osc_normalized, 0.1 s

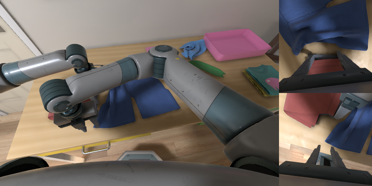R 292 214 826, 0 0 -100, 33 -94 0, 44. L 492 238 785, 0 0 -100, -99 -11 0, 100. Base. Head 0 57. Camera 124 2 1358, 54 0 -84, 0 -100 0

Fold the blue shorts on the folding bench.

[0.000, 0.000, 0.000, 0.000, 0.000, 0.000, 0.31, -0.001, 0.009, 0.000, 0.000, 0.000, 0.000, -0.56, 0.000, 0.000, 0.000, 0.000, 0.000]
